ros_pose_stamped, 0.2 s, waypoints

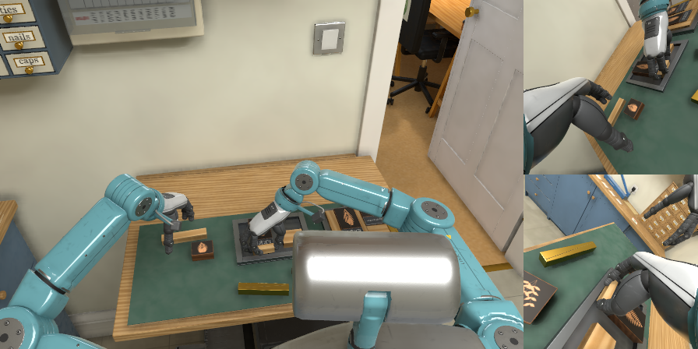R 528 79 925, 0 0 -100, -13 99 0, 38, tips 14 20 124, 21 63 124, 4 84 126. L 520 281 1032, 0 0 -100, -90 43 0, 89, tips 15 5 125, 21 -99 126, 4 -99 125. Camera -155 171 1729, 77 -10 -63, -15 -99 -3
right_pose: {position: {x: 0.5278, y: 0.0794, z: 0.9253}, orientation: {x: 0.063, y: -0.998, z: -0.001, w: 0.001}}
right_gripper: {position: 0.0381}
right_thumb: {thumb_x: 0.0142, thumb_y: 0.0201, thumb_z: 0.1241}
right_index: {index_x: 0.0212, index_y: 0.0629, index_z: 0.1243}
right_middle: {middle_x: 0.0043, middle_y: 0.0835, middle_z: 0.1261}
left_pose: {position: {x: 0.5202, y: 0.2806, z: 1.0319}, orientation: {x: 0.535, y: -0.845, z: 0.000, w: 0.002}}
left_gripper: {position: 0.0894}
left_thumb: {thumb_x: 0.0147, thumb_y: 0.0053, thumb_z: 0.1248}
left_index: {index_x: 0.0209, index_y: -0.0989, index_z: 0.1257}
left_middle: {middle_x: 0.0038, middle_y: -0.0993, middle_z: 0.1252}

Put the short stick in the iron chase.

right_pose: {position: {x: 0.5278, y: 0.0794, z: 0.9233}, orientation: {x: 0.063, y: -0.998, z: 0.000, w: 0.002}}
right_gripper: {position: 0.0226}
right_thumb: {thumb_x: 0.0133, thumb_y: 0.0462, thumb_z: 0.1169}
right_index: {index_x: 0.0211, index_y: 0.0635, index_z: 0.1245}
right_middle: {middle_x: 0.0053, middle_y: 0.0582, middle_z: 0.1183}
left_pose: {position: {x: 0.5202, y: 0.2807, z: 1.0319}, orientation: {x: 0.535, y: -0.845, z: 0.000, w: 0.002}}
left_gripper: {position: 0.0898}
left_thumb: {thumb_x: 0.0146, thumb_y: 0.0053, thumb_z: 0.1248}
left_index: {index_x: 0.0208, index_y: -0.0989, index_z: 0.1257}
left_middle: {middle_x: 0.0038, middle_y: -0.0991, middle_z: 0.1252}
